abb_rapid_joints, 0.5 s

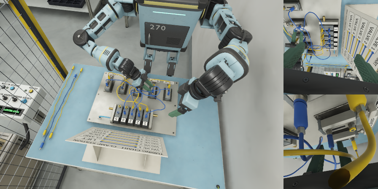R joints 73 46 -81 117 73 -41 -16, 404 -45 94, 12 71 -69, -99 17 0, 28. L joints 116 10 -81 40 109 -96 -70, 619 75 343, -9 -37 -93, 97 -25 1, 110. Torso joints 475. Base. Camera 943 -26 911, -51 -7 -86, -15 99 1
T_ROB_R: MoveAbsJ [73.1,46.1,-81.1,117.0,73.3,-41.1,-15.9], vmax, fine, tool0;
T_ROB_R: g_MoveTo 28.4;
T_ROB_L: MoveAbsJ [116.2,9.8,-81.3,40.3,109.2,-95.8,-70.2], vmax, fine, tool0;
T_ROB_L: g_MoveTo 109.6;
Set_torso [474.8];
Set_base [0.0,0.0,0.0];

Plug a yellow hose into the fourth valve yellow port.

T_ROB_R: MoveAbsJ [85.8,49.4,-75.0,129.1,74.0,-62.1,7.0], vmax, fine, tool0;
Set_base [0.0,-0.1,0.0];
